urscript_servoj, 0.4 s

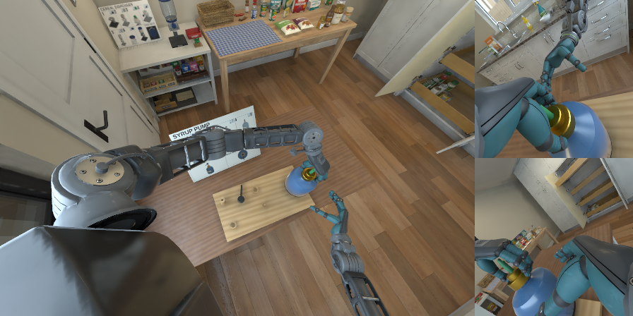R joints 51 40 -95 80 -115 -21 -102, 570 -53 984, 6 96 -27, 100 -6 0, 96, tips 15 -12 123, 21 106 124, 4 106 125, -13 107 122. L joints 48 19 -48 67 73 -69 -53, 603 65 1003, 0 1 -100, -18 98 1, 51, tips 15 -13 124, 24 -80 125, 6 -78 125, -10 -40 59. Torso joints 606. Base. Camera 196 50 1669, 26 36 -90, 82 -58 0
servoj([0.8853, 0.7035, -1.6506, 1.3911, -2.0128, -0.3592, -1.7778]) # right
rq_move(0) # right
set_thumb([0.015, -0.012, 0.123]) # right
set_index([0.021, 0.106, 0.124]) # right
set_middle([0.004, 0.106, 0.125]) # right
set_ring([-0.013, 0.107, 0.122]) # right
servoj([0.8297, 0.3363, -0.8384, 1.1682, 1.2706, -1.2095, -0.9266]) # left
rq_move(119) # left
set_thumb([0.015, -0.013, 0.124]) # left
set_index([0.024, -0.080, 0.125]) # left
set_middle([0.006, -0.078, 0.125]) # left
set_ring([-0.010, -0.040, 0.059]) # left
set_torso([0.606])
set_base([0.000, 0.000, 0.0000])

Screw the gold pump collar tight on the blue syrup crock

servoj([0.8876, 0.7067, -1.6512, 1.3948, -2.0132, -0.3573, -1.7767]) # right
servoj([0.7611, 0.3807, -0.8287, 1.3199, 1.0869, -1.1147, -0.5553]) # left
rq_move(81) # left
set_thumb([0.015, -0.004, 0.124]) # left
set_index([0.023, -0.089, 0.125]) # left
set_middle([0.006, -0.088, 0.126]) # left
set_ring([-0.010, -0.040, 0.062]) # left
set_torso([0.605])
set_base([0.000, 0.000, 0.0001])
